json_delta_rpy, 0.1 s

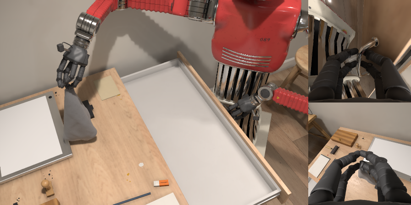R 603 -591 974, 75 -15 -65, -31 -94 -14, 0, tips 18 -3 147, 18 6 149, -18 13 146, -18 -4 148. L 199 -1 537, 15 -56 -81, 60 -60 53, 5, tips 18 10 147, 18 -11 147, -18 -10 147, -18 8 147. Camera 1215 30 1793, -59 -26 -76, -35 93 -4

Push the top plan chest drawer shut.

{"right": {"position": {"x": 1.4, "y": 14.7, "z": -7.5}, "rotation": {"roll": -0.2, "pitch": 0.5, "yaw": -0.3}}, "left": {"position": {"x": 7.1, "y": -5.8, "z": -0.1}, "grip": 0.00, "thumb": {"thumb_x": 0.0, "thumb_y": -1.6, "thumb_z": 0.0}, "index": {"index_x": 0.0, "index_y": 1.4, "index_z": 0.0}, "middle": {"middle_x": 0.0, "middle_y": 1.4, "middle_z": 0.0}}}
